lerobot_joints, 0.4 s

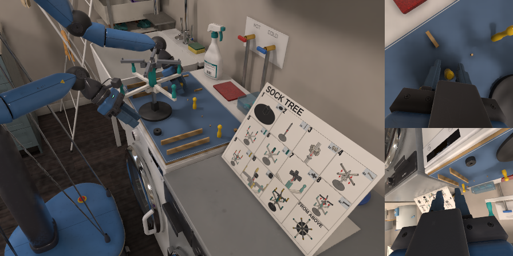R joints -23 -35 124 -39 -63 -118, 352 -239 980, 63 -35 -70, 49 87 0, 26. L joints -13 29 47 20 -52 -42, 650 24 885, 35 -35 -87, -72 -70 0, 36. Torso joints 830. Base. Camera 171 -1037 1570, 35 70 -62, 90 -45 0
{"right_j1.pos": -22.9, "right_j2.pos": -34.5, "right_j3.pos": 124.1, "right_j4.pos": -39.3, "right_j5.pos": -63.4, "right_j6.pos": -117.8, "right_grip.pos": 28, "left_j1.pos": -12.9, "left_j2.pos": 28.8, "left_j3.pos": 46.8, "left_j4.pos": 19.9, "left_j5.pos": -51.6, "left_j6.pos": -42.0, "left_grip.pos": 38, "t1.pos": 830.2, "forward.pos": 0.0, "left.pos": 0.0, "turn_left.pos": 0.0}

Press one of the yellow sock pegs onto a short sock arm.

{"right_j1.pos": -22.8, "right_j2.pos": -34.5, "right_j3.pos": 124.1, "right_j4.pos": -39.3, "right_j5.pos": -63.4, "right_j6.pos": -117.9, "right_grip.pos": 28, "left_j1.pos": -12.9, "left_j2.pos": 28.8, "left_j3.pos": 46.7, "left_j4.pos": 19.9, "left_j5.pos": -51.4, "left_j6.pos": -41.9, "left_grip.pos": 3, "t1.pos": 830.2, "forward.pos": 0.0, "left.pos": 0.0, "turn_left.pos": 0.0}
